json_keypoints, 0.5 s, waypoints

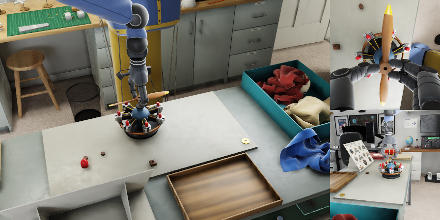R 693 -220 163, -6 0 -100, -100 1 6, 18, tips 0 -23 158, 15 19 161, -15 18 160. Base. Camera 1808 -509 1014, -74 26 -62, 35 94 -1
{"arm": {"points": [700.5, -220.1, 283.1, 712.3, -220.4, 162.2, 674.2, -220.1, 164.5], "thumb": [0.0, -22.6, 157.9], "index": [15.2, 18.6, 160.6], "middle": [-15.2, 17.5, 160.2]}, "base": [0.0, 0.0, 0.000]}

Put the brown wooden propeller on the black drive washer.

{"arm": {"points": [699.9, -220.1, 277.7, 704.2, -220.3, 157.2, 681.1, -220.1, 158.6], "thumb": [0.0, -14.8, 154.8], "index": [15.2, 9.7, 156.5], "middle": [-15.2, 10.7, 157.0]}}
